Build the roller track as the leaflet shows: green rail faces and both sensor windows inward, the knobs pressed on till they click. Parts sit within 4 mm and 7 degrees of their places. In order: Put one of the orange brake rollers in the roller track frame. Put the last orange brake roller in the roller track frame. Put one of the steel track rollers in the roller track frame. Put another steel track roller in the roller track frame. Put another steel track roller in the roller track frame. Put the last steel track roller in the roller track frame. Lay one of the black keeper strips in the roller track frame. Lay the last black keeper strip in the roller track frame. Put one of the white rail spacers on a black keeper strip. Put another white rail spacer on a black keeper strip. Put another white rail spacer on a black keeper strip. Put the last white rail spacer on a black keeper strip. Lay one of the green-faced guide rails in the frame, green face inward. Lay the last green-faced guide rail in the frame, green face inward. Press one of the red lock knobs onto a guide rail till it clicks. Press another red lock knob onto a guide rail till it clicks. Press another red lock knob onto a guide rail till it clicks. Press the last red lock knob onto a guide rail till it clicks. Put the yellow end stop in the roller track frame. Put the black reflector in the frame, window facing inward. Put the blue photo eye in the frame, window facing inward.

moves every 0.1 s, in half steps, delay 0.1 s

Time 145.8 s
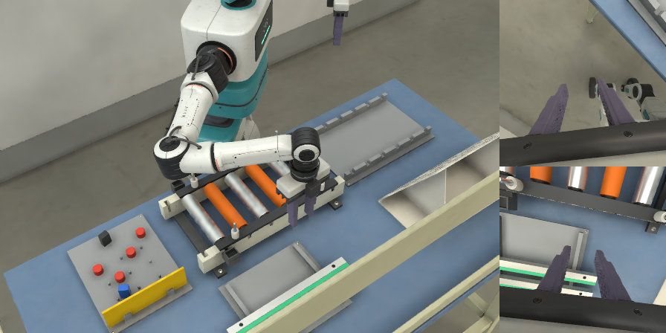C547 R522777458500600501584499554042e449723466 L569774652500600500489500401052e541712721

R467512430500564500500
R468514432500564500500
R470514432498566501500
R470514432498566501500
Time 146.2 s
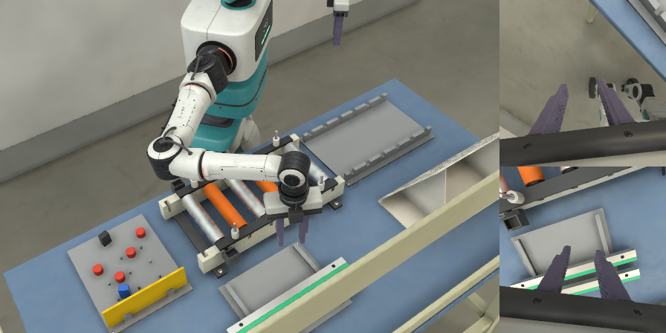C547 R515779443500600501600500506042e445724467 L569774652500600500489500401052e541712721

R468514432498566501500
R468518432498566501500
R470520432500564500500
R470522434500564500500
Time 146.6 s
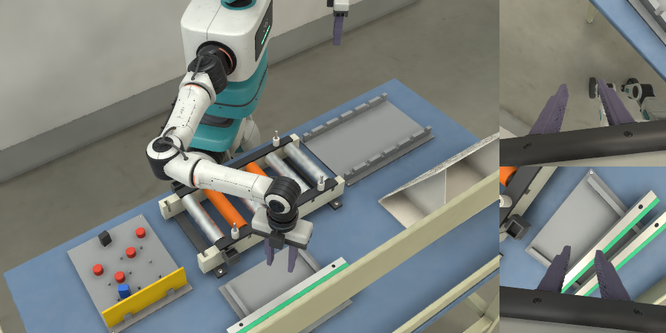C547 R508783426500600501587500450042e446724467 L569774652500600500489500401052e541712721

R471526436498566501500
R473530443498554501500
R481536456498532501500
R488530474498514501500
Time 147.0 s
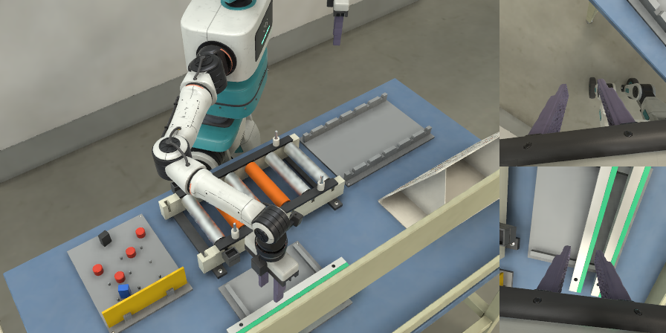C547 R501790413500600501558500418042e449724466 L569774652500600500489500401052e541712721

R495514491
hold
hold
R525506514
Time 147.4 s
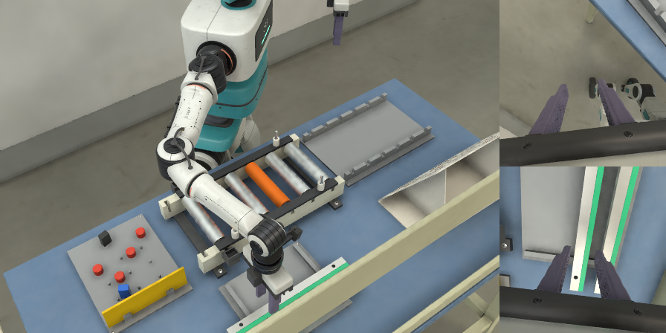C547 R500793411500600500555500416042e450724466 L569774652500600500489500401052e541712721

R550512529
R564522540
R564534542
R542544529
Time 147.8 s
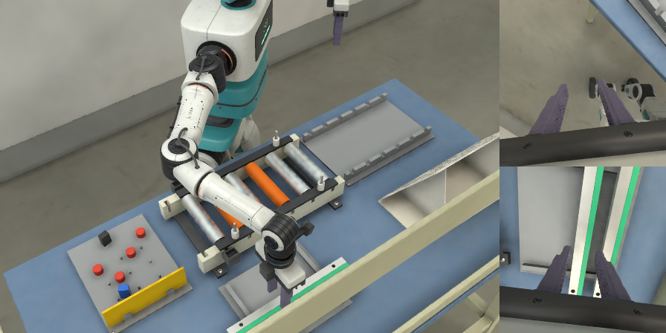C547 R509795416500600500555500416042e453724465 L569774652500600500489500401052e541712721

R518548513
R505538503
R502526501
R500514500
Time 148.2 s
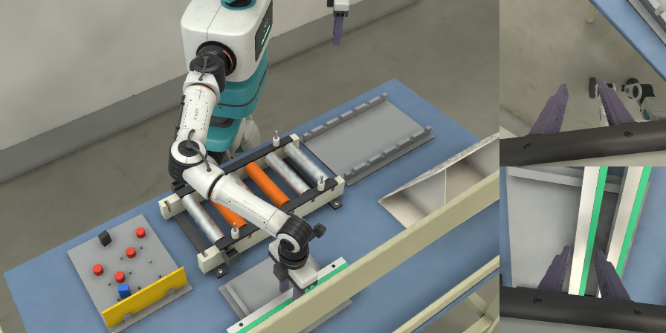C547 R515805420500600500555500416042e457725465 L569774652500600500489500401052e541712721

hold
hold
R500498500500500500479
hold
R500500500
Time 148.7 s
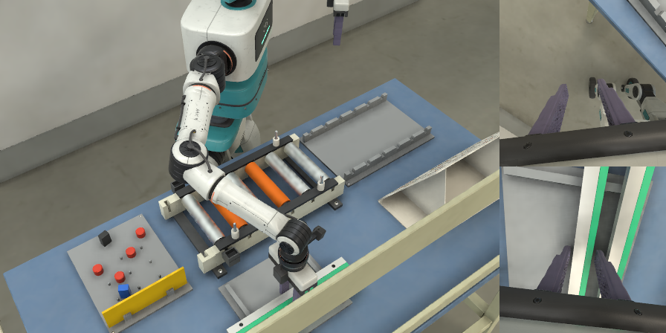C547 R515807420500600500555500416042e457725465 L569774652500600500489500401052e541712721

hold
hold
hold
R500498500
R500480500
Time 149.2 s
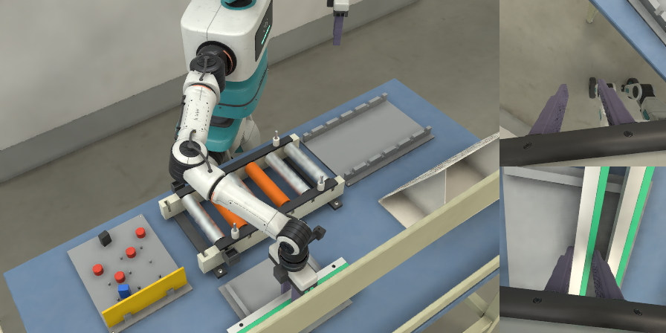C547 R515806420500600500555500416031e457725465 L569774652500600500489500401052e541712721

R500458500
R500438500
R501430502
R500440500
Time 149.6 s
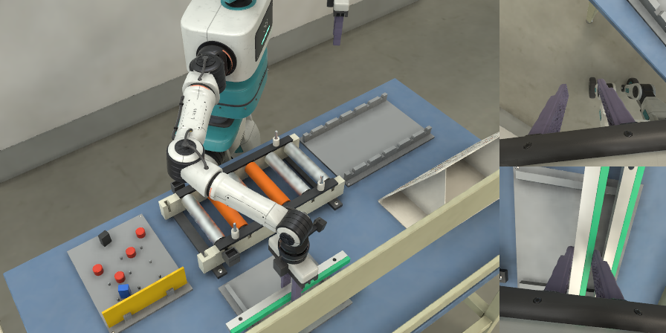C547 R515795420500600500555500416031e455724465 L569774652500600500489500401052e541712721

R500458500
R500478500
hold
hold
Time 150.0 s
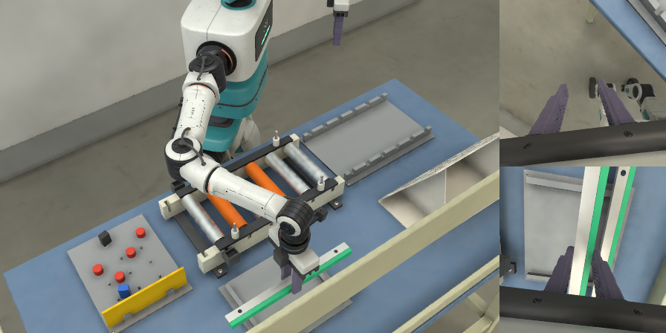C547 R515789420500600500555500416031e455723465 L569774652500600500489500401052e541712721

hold
R497478505500474500500
R492456509500446500500
R484450517500436500500
R478456525500436500500
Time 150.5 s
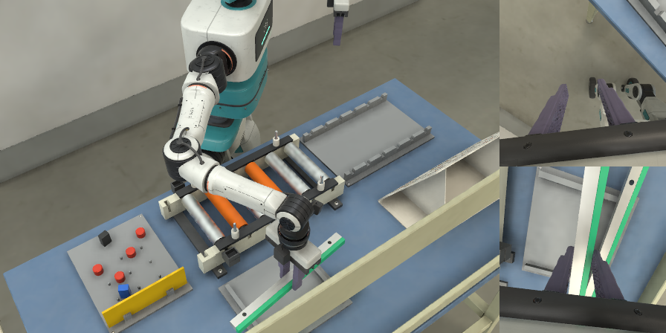C547 R514783421500600500575500434031e452723465 L569774652500600500489500401052e541712721

R474464531500436500500
R469470536500434500500
R468476539500434500500
R468480541502434499500
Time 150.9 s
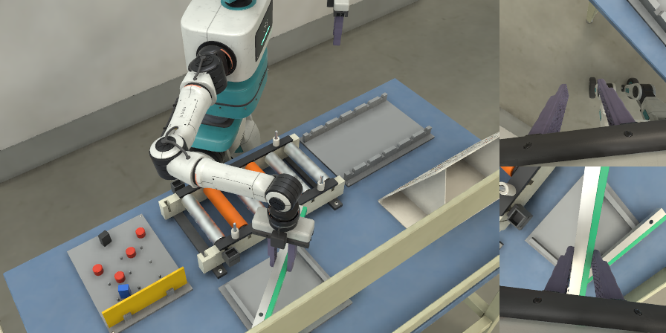C547 R509777427500600499596500473031e446723467 L569774652500600500489500401052e541712721

R471484544502434501500e464514513 Le500498500
R472486546501434502500e467520514
R475488549500434500500e465516515
R477490550502434501500
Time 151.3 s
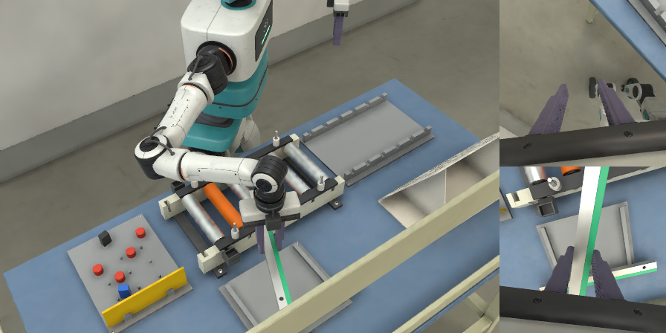C547 R501773438500600499595500531031e435727470 L569774652500600500489500401052e541712721

R484490553502434501500
R491492555502434499500
R497494555500434500500
R501496554501434502500
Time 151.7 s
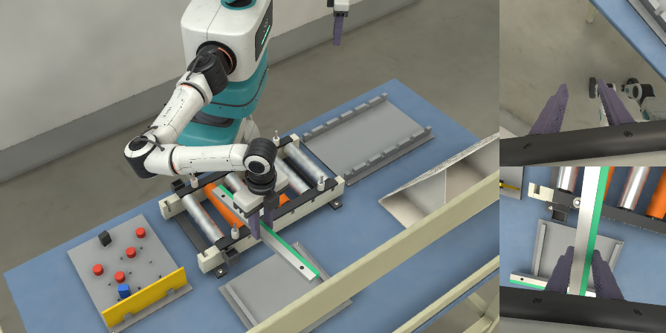C547 R498771450501600500567500574031e430728473 L569774652500600500489500401052e541712721

R507496554501434502500
R514496554502434499500
R520496553502434499500
R523498550502434499500
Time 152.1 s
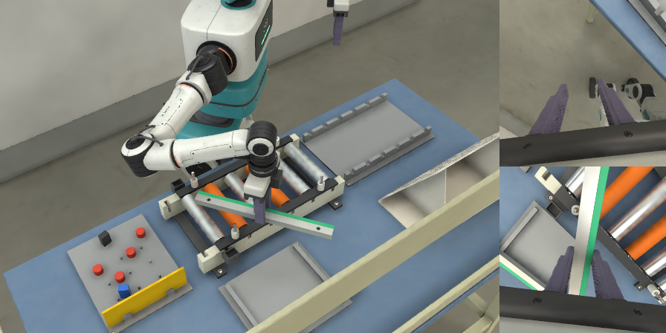C547 R500771461500600500528500596031e430727473 L569774652500600500489500401052e541712721

R527500548500434500500
R527500548500434500500
R527504548500434500500
R528508546502438499500
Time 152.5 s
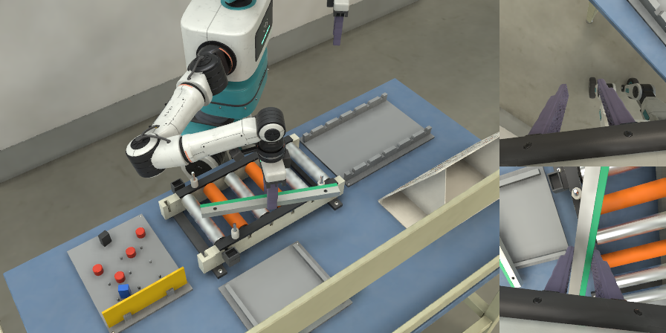C547 R506771473500600500470500595031e435725470 L569774652500600500489500401052e541712721

R523520535502458499500
R517528524500480500500
R508518514500492500500
hold
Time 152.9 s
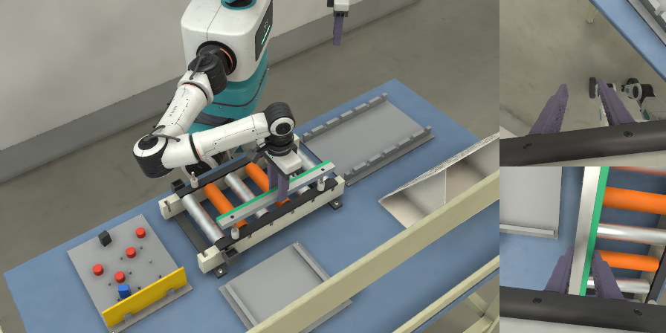C547 R510776480500600500445500584031e438724469 L569774652500600500489500401052e541712721

hold
hold
R499504498
R499508498
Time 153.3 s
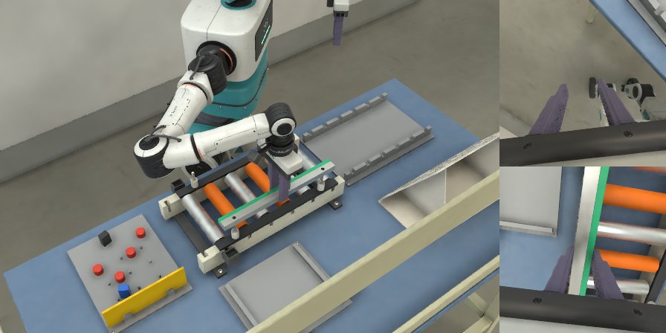C547 R510776480500600500445500583031e437725469 L569774652500600500489500401052e541712721

R500512500
R500514500
R500526500
R501538502
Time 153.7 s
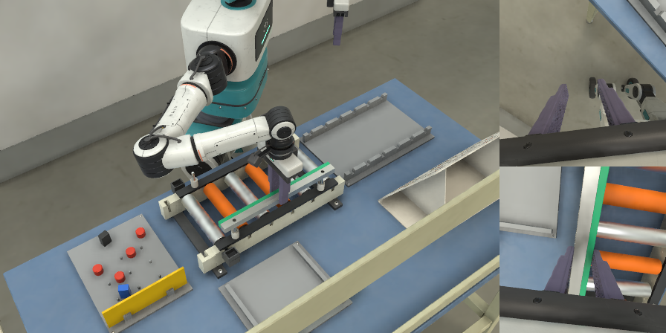C547 R510780480500600500445500584031e437725470 L569774652500600500489500401052e541712721

R498532501
R500516500
R500504500
R500500500
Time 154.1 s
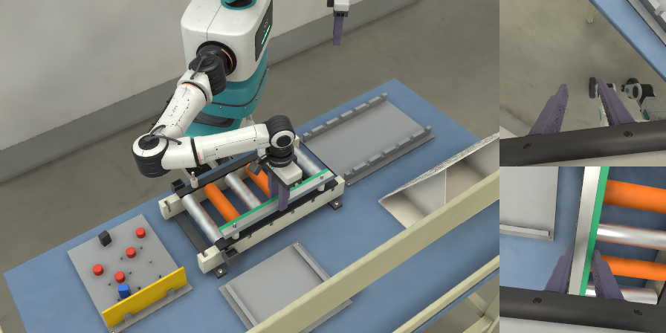C547 R510785480500600500445500583031e436724470 L569774652500600500489500401052e541712721

hold
hold
R500502500500500500514
R500502500500500500511
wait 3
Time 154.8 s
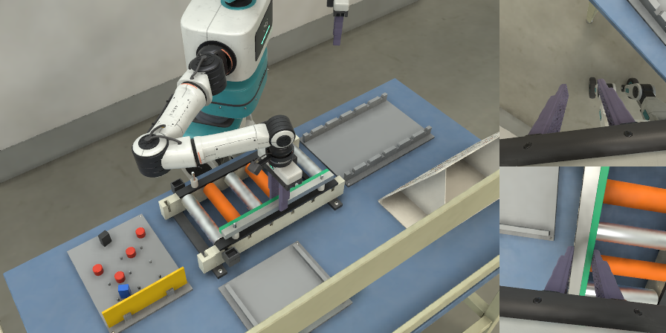C547 R510786480500600500445500583042e436725470 L569774652500600500489500401052e541712721

hold
R500484500
R500460500
R505448488
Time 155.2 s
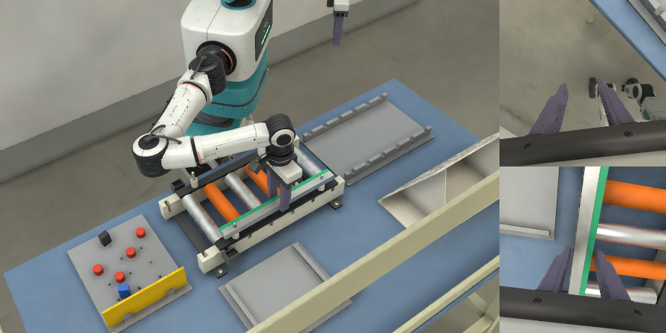C547 R510783480500600500445500584042e436724470 L569774652500600500489500401052e541712721

R512452471
R524466447
R534482423
R537496412
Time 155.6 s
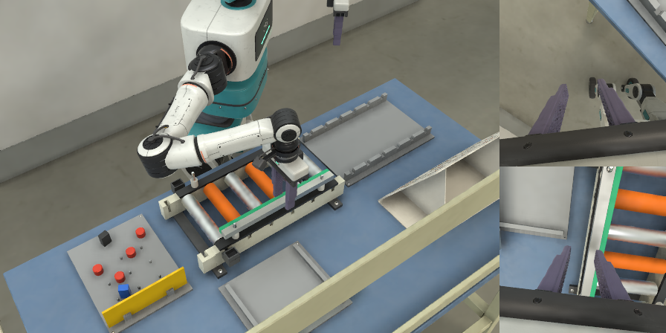C547 R515774469500600501445499584042e442723468 L569774652500600500489500401052e541712721

R538502410
R540508409
R540512409
R540514409
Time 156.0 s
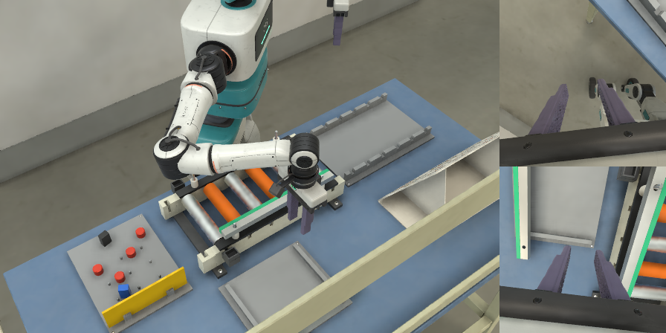C547 R524775449500600501445499584042e452722465 L569774652500600500489500401052e541712721

R540518409
R541524411e562490497 Le500502500
R539530412
R536536417
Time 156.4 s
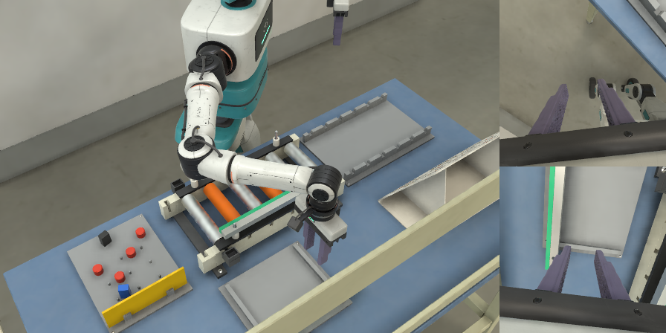C547 R533780430500600502445499584042e467721464 L569774652500600500489500401052e541712721

R531552428
R524556445
R513550467
R504534486
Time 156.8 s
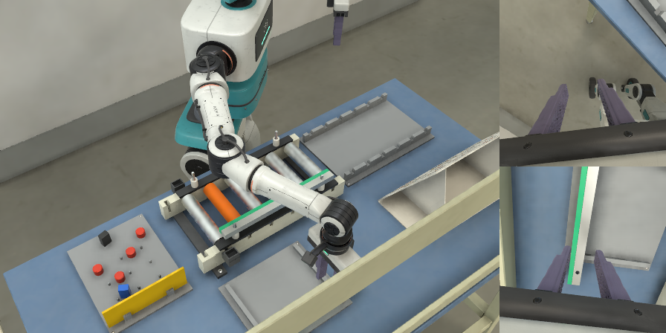C547 R538791418500600501445499584042e481723466 L569774652500600500489500401052e541712721

hold
hold
R502500499
hold
R489504491
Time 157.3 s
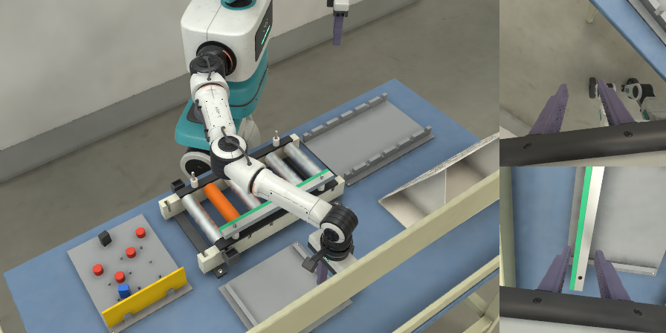C547 R538793418500600500445500583042e480723466 L569774652500600500489500401052e541712721

R466510477
R446518466
R434528459
R444538464
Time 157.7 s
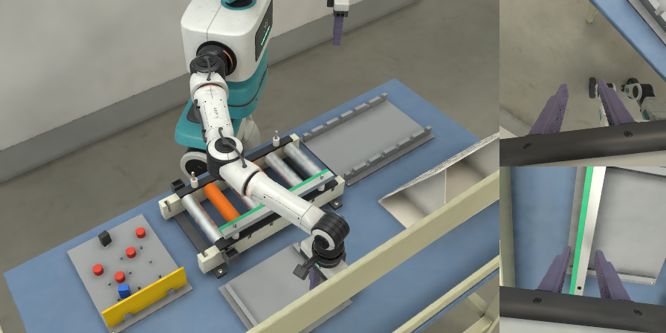C547 R529796412500600500445500583042e476725465 L569774652500600500489500401052e541712721

R469546480
R491544492
R499534498
R500520500
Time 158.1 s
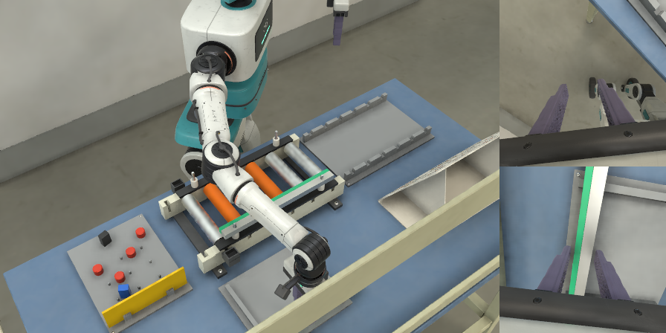C547 R523805408500600500445500583042e476728465 L569774652500600500489500401052e541712721

R498508501
hold
hold
R500500500500502500479
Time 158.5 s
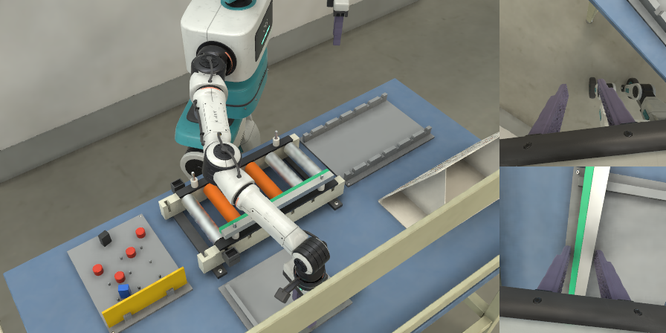C547 R523807408500600500445500583042e476728465 L569774652500600500489500401052e541712721

hold
R500500500500500500500
hold
hold
